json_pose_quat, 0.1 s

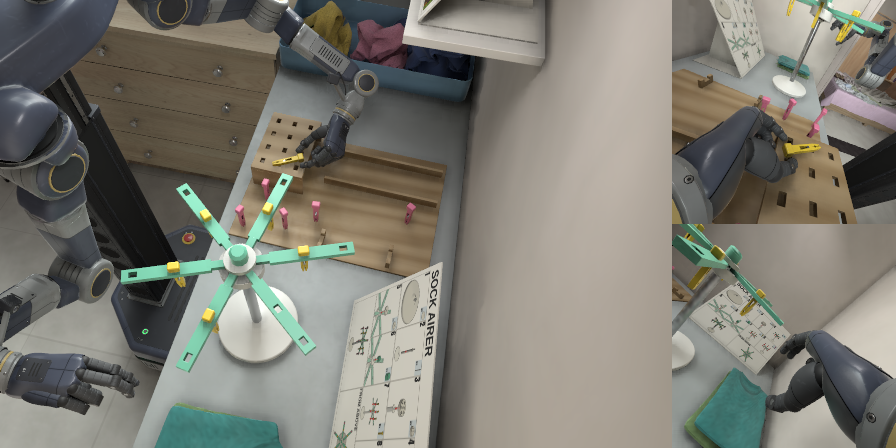R 255 -476 1052, 59 -2 -81, 79 21 57, 70, tips 15 4 125, 24 89 126, 6 89 125, -10 40 66, -21 39 60. L 371 190 874, -74 -40 -54, -48 88 1, 19, tips 15 -23 124, 15 -70 126, 6 -44 74, -10 -40 66, -21 -39 59. Base. Camera 623 -575 1893, -10 50 -86, 97 25 3
{"right": {"position": [0.255, -0.476, 1.052], "rotation": [0.246, 0.601, 0.738, 0.185], "gripper": 0.070, "thumb": [0.015, 0.004, 0.125], "index": [0.024, 0.089, 0.126], "middle": [0.006, 0.089, 0.125], "ring": [-0.010, 0.040, 0.066], "little": [-0.021, 0.039, 0.060]}, "left": {"position": [0.371, 0.190, 0.874], "rotation": [0.464, 0.217, -0.851, 0.115], "gripper": 0.019, "thumb": [0.015, -0.023, 0.124], "index": [0.015, -0.070, 0.126], "middle": [0.006, -0.044, 0.074], "ring": [-0.010, -0.040, 0.066], "little": [-0.021, -0.039, 0.059]}, "base": [0.000, 0.000, 0.000]}

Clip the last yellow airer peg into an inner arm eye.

{"right": {"position": [0.254, -0.476, 1.052], "gripper": 0.071, "ring": [-0.010, 0.041, 0.066]}, "left": {"gripper": 0.017, "thumb": [0.015, -0.026, 0.124], "index": [0.015, -0.067, 0.126], "middle": [0.006, -0.044, 0.073]}}
